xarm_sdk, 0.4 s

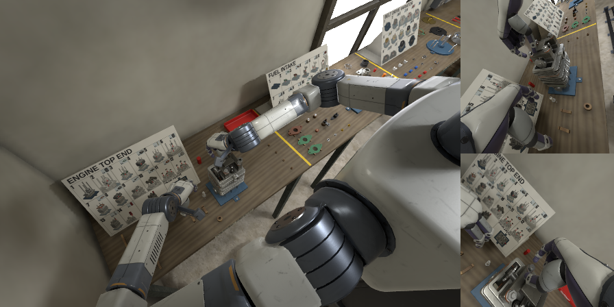R 481 126 226, 0 0 -100, 96 28 0, 14, tips 25 27 125, 21 68 125, 7 44 74, -10 40 66, -21 39 60. L 417 297 169, 0 0 -100, -67 74 0, 81, tips 15 2 124, 24 -95 125, 6 -95 125, -10 -40 66, -22 -39 59. Base. Camera 88 344 950, 44 -31 -84, -58 -82 0
right.set_servo_cartesian([481.2, 125.8, 226.2, -179.9, 0.1, 106.2])
right.set_gripper_position(124)
right.move_thumb(24.5, 26.8, 124.6)
right.move_index(20.7, 67.7, 125.3)
right.move_middle(6.6, 44.0, 74.3)
right.move_ring(-10.0, 40.2, 65.9)
right.move_little(-21.3, 38.7, 59.7)
left.set_servo_cartesian([417.0, 297.1, 169.4, 179.9, 0.2, -137.9])
left.set_gripper_position(721)
left.move_thumb(15.0, 1.6, 124.4)
left.move_index(23.5, -94.8, 125.4)
left.move_middle(6.1, -94.9, 125.4)
left.move_ring(-10.2, -40.2, 66.0)
left.move_little(-21.9, -39.2, 59.4)
base.move(0.0, 0.0, 0.0)

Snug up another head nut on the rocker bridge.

right.set_servo_cartesian([481.1, 123.8, 235.6, -179.9, 0.1, 106.7])
right.set_gripper_position(145)
right.move_thumb(21.2, 23.9, 124.7)
right.move_index(20.8, 66.9, 125.3)
right.move_middle(6.5, 44.0, 74.4)
right.move_ring(-10.2, 39.9, 65.2)
right.move_little(-20.8, 38.7, 59.7)
left.set_servo_cartesian([417.2, 296.7, 169.4, 179.8, 0.2, -137.9])
left.set_gripper_position(722)
left.move_thumb(15.1, 1.9, 124.7)
left.move_middle(6.1, -94.7, 125.3)
left.move_ring(-10.4, -40.3, 65.4)
left.move_little(-20.7, -38.6, 59.5)
base.move(0.0, -0.1, 0.0)
